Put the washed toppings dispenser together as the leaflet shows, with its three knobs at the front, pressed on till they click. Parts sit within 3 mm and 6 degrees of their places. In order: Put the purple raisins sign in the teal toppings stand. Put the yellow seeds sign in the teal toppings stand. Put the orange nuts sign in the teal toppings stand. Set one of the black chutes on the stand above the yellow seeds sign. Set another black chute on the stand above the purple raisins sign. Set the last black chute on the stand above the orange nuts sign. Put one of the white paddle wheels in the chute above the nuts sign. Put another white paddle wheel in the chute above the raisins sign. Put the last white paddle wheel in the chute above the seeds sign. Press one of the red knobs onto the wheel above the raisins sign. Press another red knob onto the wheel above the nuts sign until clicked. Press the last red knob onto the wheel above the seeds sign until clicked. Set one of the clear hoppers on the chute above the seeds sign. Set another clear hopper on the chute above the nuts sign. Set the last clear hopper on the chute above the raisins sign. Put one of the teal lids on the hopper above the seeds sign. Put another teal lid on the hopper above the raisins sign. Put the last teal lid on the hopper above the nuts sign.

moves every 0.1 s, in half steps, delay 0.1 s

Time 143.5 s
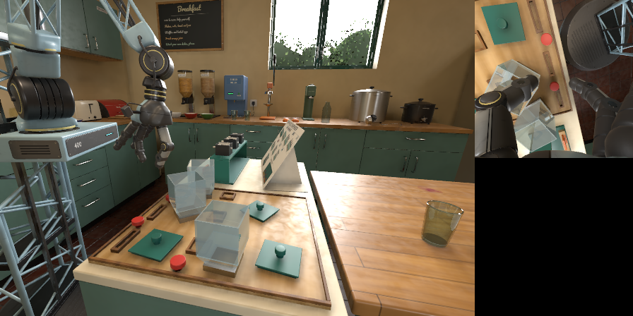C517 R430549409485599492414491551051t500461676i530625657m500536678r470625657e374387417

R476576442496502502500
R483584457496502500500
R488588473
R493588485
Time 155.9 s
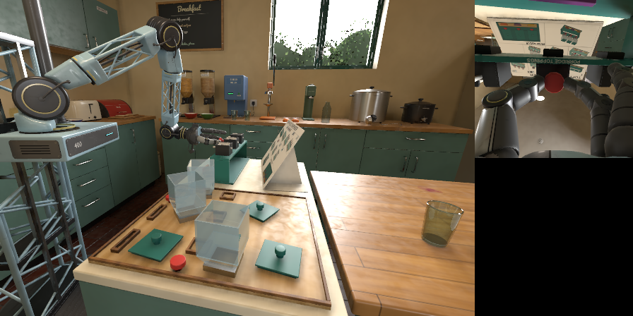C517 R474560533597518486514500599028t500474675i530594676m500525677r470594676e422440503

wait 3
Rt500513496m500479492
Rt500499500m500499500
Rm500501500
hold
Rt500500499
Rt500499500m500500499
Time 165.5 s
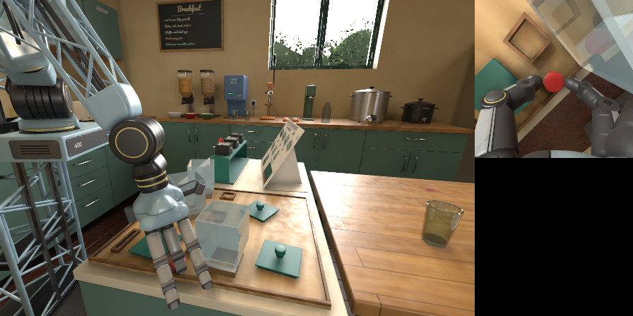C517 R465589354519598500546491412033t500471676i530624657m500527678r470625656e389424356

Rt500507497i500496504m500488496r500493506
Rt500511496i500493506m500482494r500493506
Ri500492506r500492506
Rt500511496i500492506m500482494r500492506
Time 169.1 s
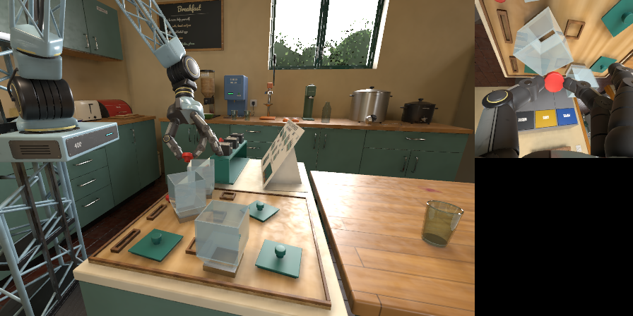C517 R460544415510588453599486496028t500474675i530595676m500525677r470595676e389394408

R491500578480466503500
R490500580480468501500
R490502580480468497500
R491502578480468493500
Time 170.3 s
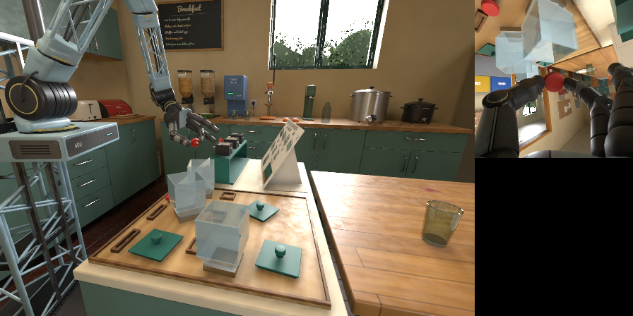C517 R455543461558559444576485563028t500474675i530595676m500525677r470595676e411403441

R497504578483468485500e543544575
R497502578483468485500e534546581
R497502578483468483500e532546582
R495504578483468483500e528548582
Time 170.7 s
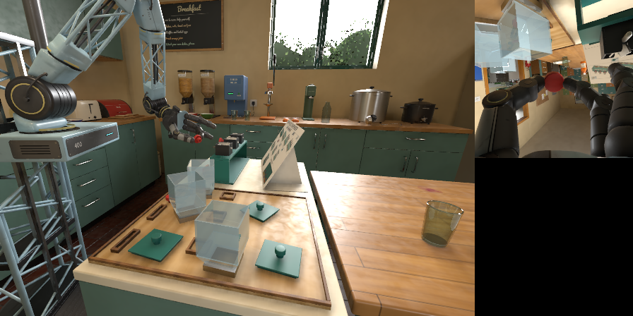C517 R454543476576545453558486580028t500474675i530595676m500525677r470595676e419411455

R495502578481468483500e522546582
R493502576481468485500e516544579
R493502572483468483500e513544577
R493510566483468483500e513548573
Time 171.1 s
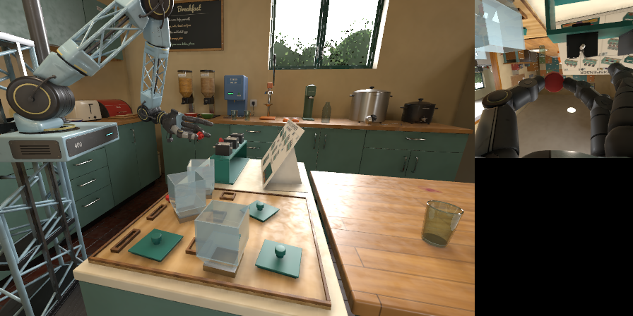C517 R454544492589531467538491592028t500474675i530595676m500525677r470595676e424420471

R498522556483468485500e509554575
R512548531487476487500e502554584
R528570506493484491500e489552595
R539572493496492496500e480544587
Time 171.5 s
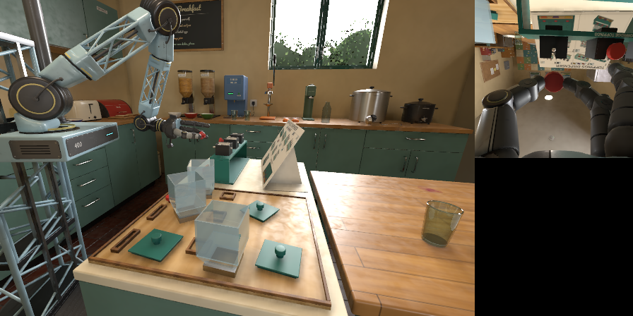C517 R454548504597518483518498598027t500474675i530595676m500525677r470595676e425430487

R539556489e488532555
R525532490e498518522
hold
hold
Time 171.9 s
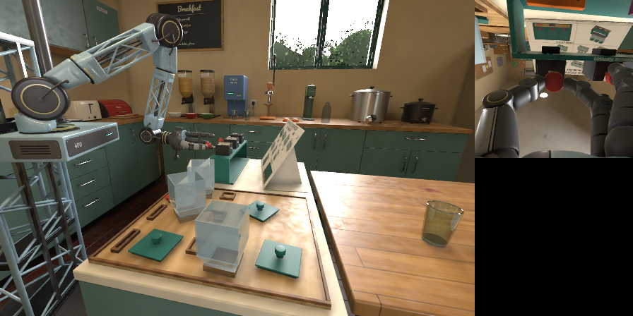C517 R461560502598516486514500599027t500474675i530595676m500525677r470595676e424438499

hold
R502500498
hold
hold
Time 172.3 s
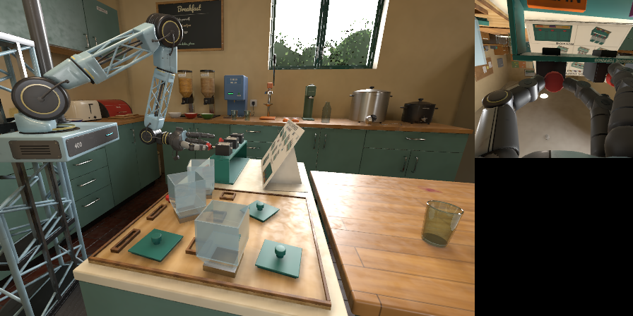C517 R461560502598516486514499599027t500474675i530595676m500525677r470595676e424437499

R502498496500500502500
R504496494498500504500
R504496494
R506498496
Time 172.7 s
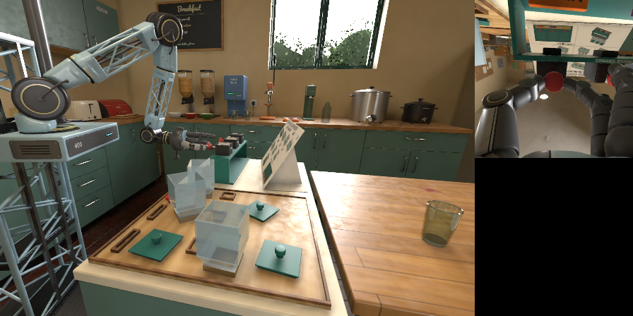C517 R462559502597517486514500599027t500474675i530595676m500525677r470595676e423436498

R506500496
R508500497
R508500499
R510500499
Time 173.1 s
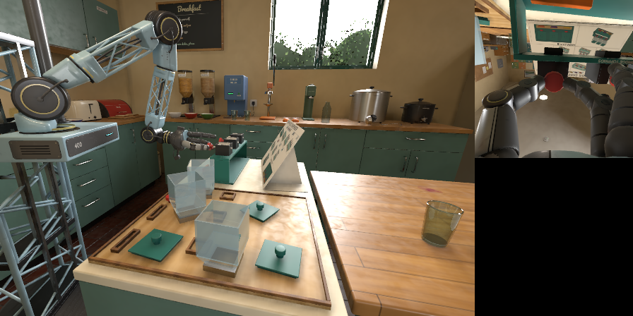C517 R463559501597518486514501599027t500474675i530595676m500525677r470595676e423436497

R510500497
R512500497
R512502499
R512502499
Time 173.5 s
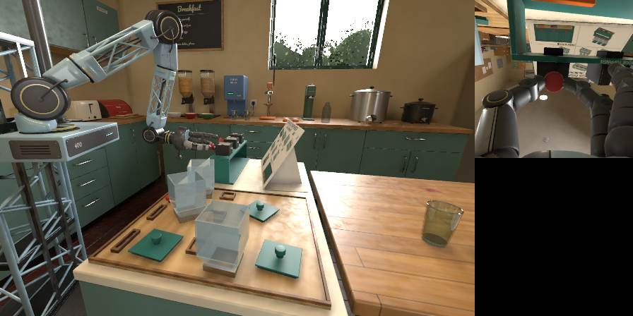C517 R465559501597518486514501599027t500474675i530595676m500525677r470595676e424435496

R510500497m500461481r500499500
R508498497
R508500497
R510502497
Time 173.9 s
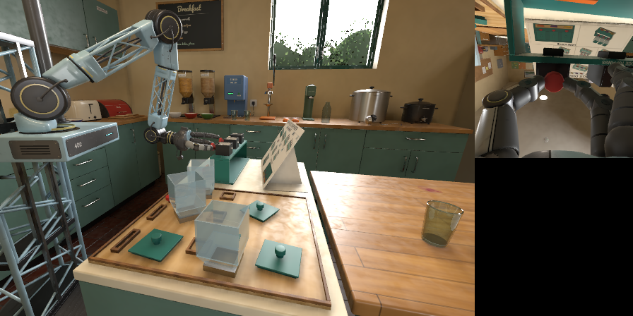C517 R467559501597518486514501599027t500474675i530595676m500525677r470594676e424435495

hold
hold
R502502500
R494502502
R490502501
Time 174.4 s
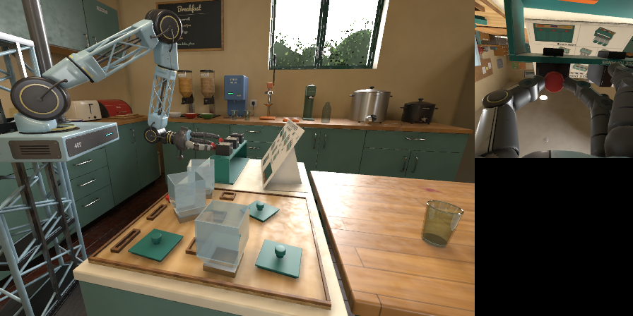C517 R467560501597518486514501599027t500474675i530595676m500525677r470594676e424435495

R488500501
R490498501
hold
hold
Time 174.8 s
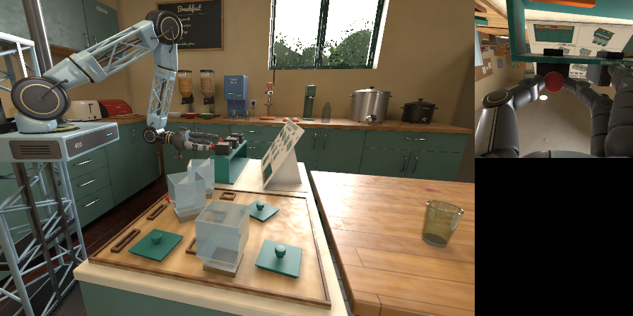C517 R465560501597518486514501599027t500474675i530595676m500525677r470594676e424436496

hold
R502500500
R506500498
R506500498
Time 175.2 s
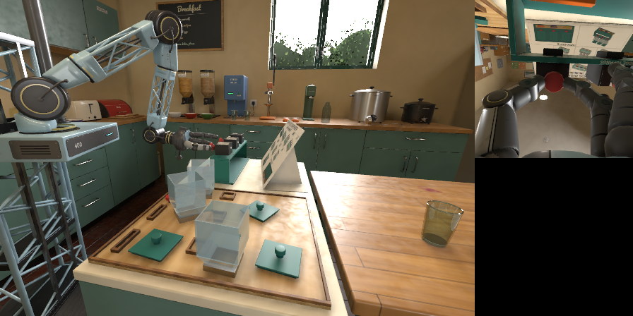C517 R465560501597518486514501599027t500474675i530595676m500525677r470594676e424435496

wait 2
Rt500519493m500469487
Rt500506498m500489497
Rt500499500m500500501
Rm500501500
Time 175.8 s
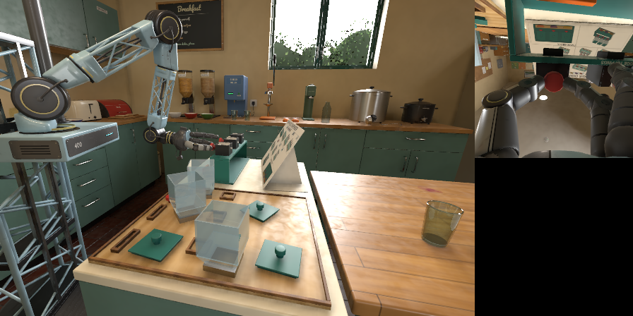C517 R466560501597518486514501599029t500473675i530595676m500525678r470594676e424435496

hold
Rt500499500m500500499
Rt500497500m500502499
Rt500493500i500510495m500506500r500510495
Rt500492500i500519490m500507500r500517491
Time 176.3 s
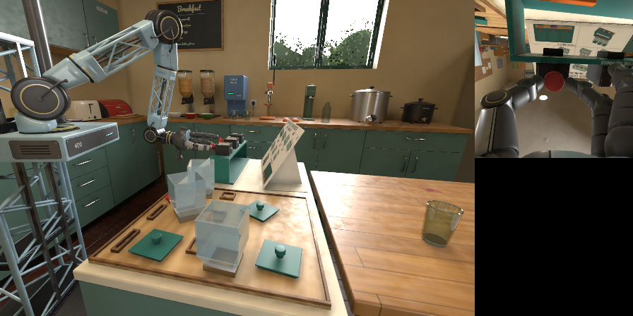C517 R466560501597518486514501599034t500471676i530595676m500528678r470594676e424435496

Rt500495500i500522486m500505500r500517491
Rm500502500r500516490
Ri500510492r500514490
Ri500511491r500511491
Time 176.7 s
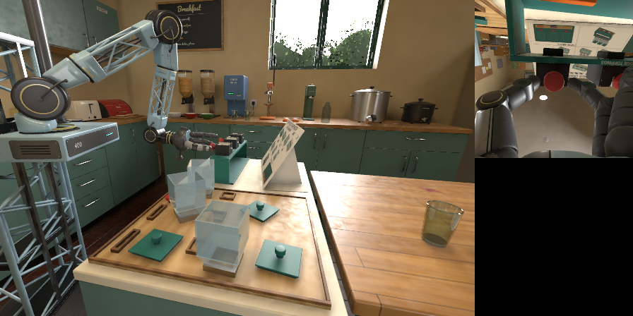C517 R466560501597518486514501599046t500464676i530614666m500534678r470613666e424435496

Rr500507494
Ri500505496
hold
hold
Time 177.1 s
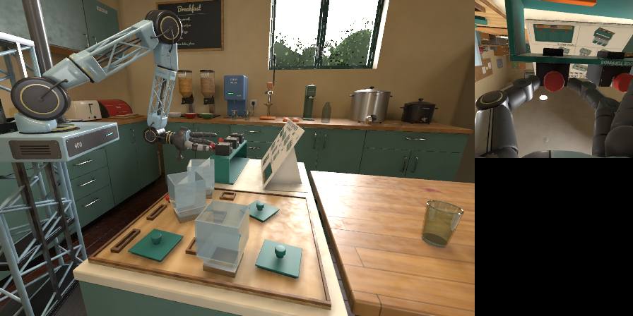C517 R466560501597518486514501599046t500464676i530625657m500534678r470624658e424435496

R484478503t500501500m500498500
R469454508t500504499i500499500m500494499r500497503e471456488
R469426514500498502500t500501500i500503497m500500501r500501499e456426467
R483414515500496506500t500499500r500501499e450410440
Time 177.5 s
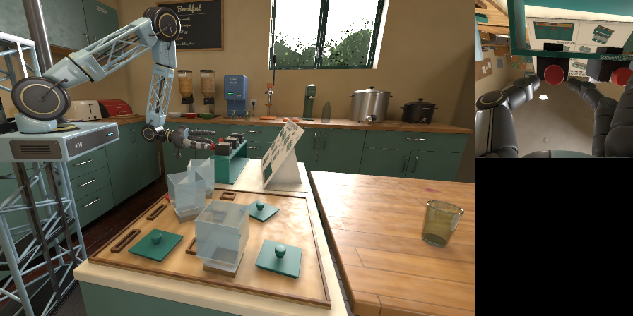C517 R463555501597518486514501599043t500465676i530622660m500532678r470624658e421431495

R507424517495492514500i500503497m500503501e445400420
R525448520492486524500i500505496m500501500r500503497
R541474513490480529500
R546490499492476533500
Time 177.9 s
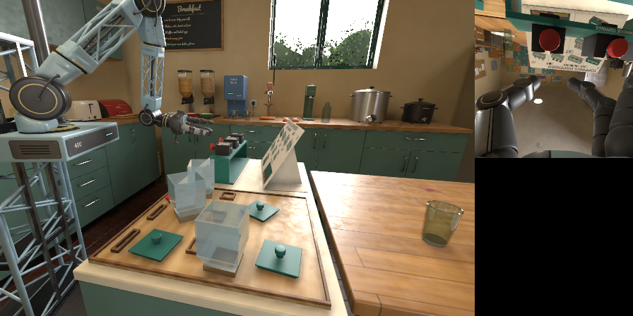C517 R463542505596526490509505600045t500465675i530620661m500533678r470622659e411413481

R548498479494474534500i500503497
R547502465494474534500
R542502447494474534500
R537502432494472534500i500503497
